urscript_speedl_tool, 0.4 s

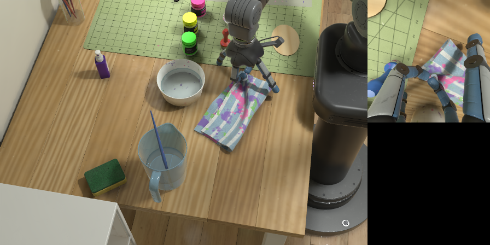R 108 1199 845, 6 100 -5, -61 0 -79, 2, tips 0 -9 133, 101 0 140, -1 9 133, -90 0 145. Camera 1226, -5 86 50, 100 6 0

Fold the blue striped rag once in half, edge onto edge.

speedl(in_tool([0.000, 0.000, 0.000, 0.00, 0.00, 0.00]), a=5)
rq_move(196)
set_thumb([0.000, -0.047, 0.008])
set_index([0.024, 0.000, -0.022])
set_middle([0.001, 0.052, 0.010])
set_ring([-0.046, 0.000, -0.030])
